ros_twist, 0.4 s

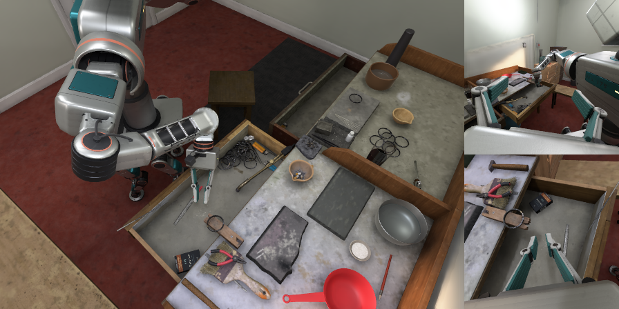R 341 -606 129, -12 -56 -82, -96 27 -4, 22. L 444 71 488, -21 -97 -7, -96 22 -19, 144. Camera 396 -1033 1007, 6 56 -83, 99 -10 1

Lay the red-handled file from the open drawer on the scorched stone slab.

right_twist: {linear: {x: -0.024, y: 0.052, z: -0.051}, angular: {x: 0.06, y: 0.01, z: -0.45}}
right_gripper: {position: 0.022}
left_twist: {linear: {x: 0.000, y: 0.000, z: 0.000}, angular: {x: 0.00, y: 0.00, z: 0.00}}
left_gripper: {position: 0.144}
